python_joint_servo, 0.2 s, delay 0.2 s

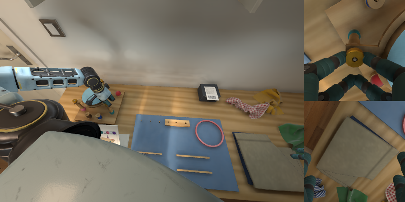R joints 60 95 -64 113 91 -85 -41, 377 -441 282, 0 0 -100, 50 87 1, 112, tips 19 -66 131, 19 66 131, -19 66 131, -19 -66 131. L joints 72 101 -106 121 73 -55 -72, 310 431 139, 8 0 -100, 10 99 0, 14, tips 18 15 130, 19 -14 131, -19 -4 130, -19 5 130. Torso joints 809. Base. Head 29 57. Camera 112 32 716, 47 26 -84, 48 -88 0
right.servo_j([1.042, 1.650, -1.110, 1.969, 1.583, -1.488, -0.723])
right.gripper.move(0.112)
right.move_thumb(0.019, -0.066, 0.131)
right.move_index(0.019, 0.066, 0.131)
right.move_middle(-0.019, 0.066, 0.131)
right.move_ring(-0.019, -0.066, 0.131)
left.servo_j([1.258, 1.766, -1.846, 2.108, 1.268, -0.967, -1.248])
left.gripper.move(0.014)
left.move_thumb(0.018, 0.015, 0.130)
left.move_index(0.019, -0.014, 0.131)
left.move_middle(-0.019, -0.004, 0.130)
left.move_ring(-0.019, 0.005, 0.130)
torso.move(0.809)
base.move(0.000, 0.000, 0.000)
head.move(0.500, 1.000)

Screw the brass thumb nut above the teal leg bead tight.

right.servo_j([1.043, 1.649, -1.109, 1.969, 1.583, -1.490, -0.721])
left.servo_j([1.238, 1.770, -1.833, 2.106, 1.289, -0.947, -1.460])
left.gripper.move(0.001)
left.move_thumb(0.018, 0.007, 0.127)
left.move_index(0.019, 0.002, 0.125)
left.move_middle(-0.019, 0.008, 0.123)
left.move_ring(-0.019, -0.006, 0.124)
head.move(0.499, 0.998)
